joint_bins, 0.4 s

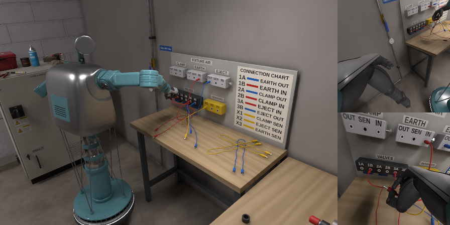R joints 32 101 -45 129 40 -35 107, 448 -392 197, 30 41 -86, 83 -56 2, 2, tips 18 33 108, 19 55 109, 6 44 63. L joints -20 54 49 128 101 -86 1, 307 350 230, -17 -38 -91, -91 42 0, 96, tips 15 12 123, 21 -106 124, 4 -106 125. Torso joints 317. Base. Camera -813 -1308 790, 73 55 -41, 58 -81 -6

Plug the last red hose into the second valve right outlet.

137 95 123 123 85 94 198 1 128 128 128 128 128 128 128 128 128 128 128 128 128 128 128 128 255 128 128 128 128 128 128 128 128 128 128 128 128 128
